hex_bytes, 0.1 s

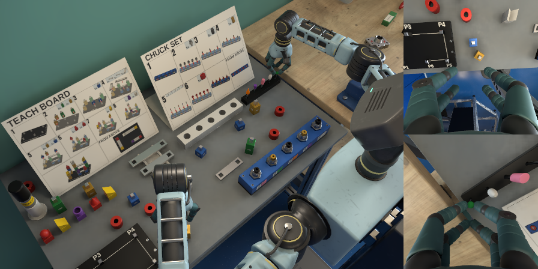R 299 1059 1065, 0 100 0, -99 0 -12, 8, tips 19 -12 131, 19 12 131, -19 5 130, -19 -9 130. L -63 929 380, 0 100 0, 81 0 59, 44, tips 19 30 131, 19 -30 131, -19 -29 131, -19 30 131. Base. Camera 1119, 0 82 57, 100 0 0

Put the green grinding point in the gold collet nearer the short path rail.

800800800800800800FFF8008008008007F47FF8008008008008107FE8008008008008008009B0800800800800800800800800800800800800800800800
